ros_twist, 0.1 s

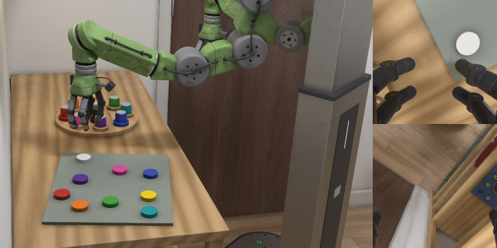R 409 -97 140, 0 0 -100, 0 100 0, 126, tips 18 -74 147, 18 74 147, -18 74 147, -18 -74 147. L 397 536 103, 0 -1 -100, -22 98 -1, 43, tips 18 29 146, 18 -30 147, -18 -30 146, -18 30 147. Base. Camera -798 1706 802, 54 -75 -39, -80 -60 5

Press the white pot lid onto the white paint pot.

right_twist: {linear: {x: 0.000, y: 0.000, z: 0.000}, angular: {x: 0.00, y: 0.00, z: 0.00}}
right_gripper: {position: 0.126}
right_thumb: {thumb_x: 0.000, thumb_y: 0.000, thumb_z: 0.000}
right_index: {index_x: 0.000, index_y: 0.000, index_z: 0.000}
right_middle: {middle_x: 0.000, middle_y: 0.000, middle_z: 0.000}
right_ring: {ring_x: 0.000, ring_y: 0.000, ring_z: 0.000}
left_twist: {linear: {x: -0.095, y: 0.122, z: -0.132}, angular: {x: 0.01, y: 0.01, z: 0.26}}
left_gripper: {position: 0.043}
left_thumb: {thumb_x: 0.000, thumb_y: 0.000, thumb_z: 0.000}
left_index: {index_x: 0.000, index_y: 0.000, index_z: 0.000}
left_middle: {middle_x: 0.000, middle_y: 0.000, middle_z: 0.000}
left_ring: {ring_x: 0.000, ring_y: 0.000, ring_z: 0.000}
cmd_vel: {linear: {x: 0.000, y: 0.000}, angular: {z: 0.00}}
